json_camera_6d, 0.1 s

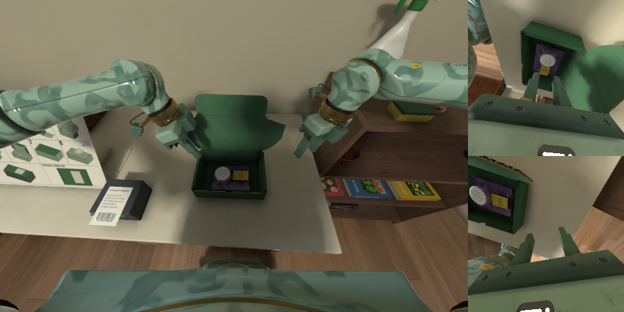R 210 -17 454, -13 62 78, 88 -29 37, 49. L -104 -19 453, 40 59 71, 3 -78 63, 27. Base. Head 0 54. Camera 1316, 0 -58 -81
{"right": {"position": [0.210, -0.017, 0.454], "rotation": [-0.454, -0.733, 0.506, 0.882, -0.288, 0.374], "gripper": 0.049}, "left": {"position": [-0.104, -0.019, 0.453], "rotation": [-0.918, 0.231, 0.323, 0.026, -0.776, 0.630], "gripper": 0.027}, "base": [0.000, 0.000, 0.000], "head": [0.002, 0.948]}

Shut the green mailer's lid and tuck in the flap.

{"right": {"position": [0.204, -0.046, 0.455], "rotation": [-0.695, -0.600, 0.395, 0.713, -0.509, 0.482], "gripper": 0.046}, "left": {"position": [-0.145, -0.045, 0.442], "rotation": [-0.849, 0.324, 0.417, 0.028, -0.762, 0.647], "gripper": 0.022}, "base": [0.000, 0.000, 0.000], "head": [0.004, 0.947]}
